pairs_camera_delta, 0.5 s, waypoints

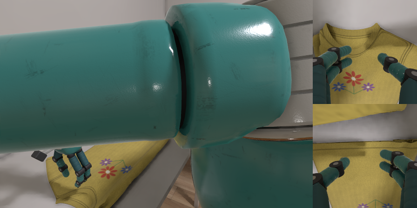R -59 80 836, 3 93 36, 88 15 -45, 51, tips 0 -35 146, 12 34 147, -12 34 147. L -236 203 531, 2 93 36, -88 -15 45, 44, tips 0 31 146, 12 -31 147, -12 -30 147. Base. Camera 1229, -1 -93 -37

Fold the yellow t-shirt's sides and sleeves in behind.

R: position x=-38 y=+17 z=+29 rotation rx=+0.1 ry=-0.1 rz=+0.0 grip=+2 thumb thumb_x=+0 thumb_y=-1 thumb_z=+0 index index_x=+0 index_y=+0 index_z=+0 middle middle_x=+0 middle_y=+0 middle_z=+0 | L: position x=-37 y=+17 z=+28 rotation rx=-0.1 ry=+0.1 rz=-0.2 grip=-1 thumb thumb_x=+0 thumb_y=+0 thumb_z=+0 index index_x=+0 index_y=+1 index_z=+0 middle middle_x=+0 middle_y=+0 middle_z=+0 | base forward=+0 left=+0 turn_left=+0.0
